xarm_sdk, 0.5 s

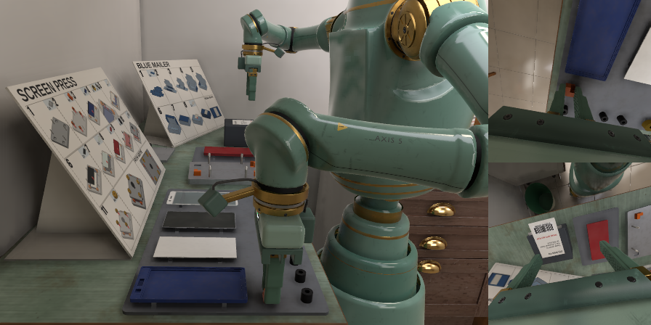R 340 -300 183, 0 0 -100, 0 100 0, 110. L 356 469 24, 0 0 -100, 0 -100 0, 17. Base. Camera 429 876 334, -6 -95 -31, -100 5 5
right.set_servo_cartesian([339.9, -299.8, 182.7, -180.0, -0.1, -180.0])
right.set_gripper_position(850)
left.set_servo_cartesian([356.3, 469.1, 24.3, 180.0, 0.0, -0.2])
left.set_gripper_position(131)
base.move(0.0, 0.0, 0.0)

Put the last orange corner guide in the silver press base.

right.set_servo_cartesian([340.0, -300.0, 182.9, -180.0, -0.1, -180.0])
left.set_servo_cartesian([357.9, 463.9, 72.4, 180.0, 0.0, 3.1])
left.set_gripper_position(98)
base.move(-0.2, 0.2, 0.0)
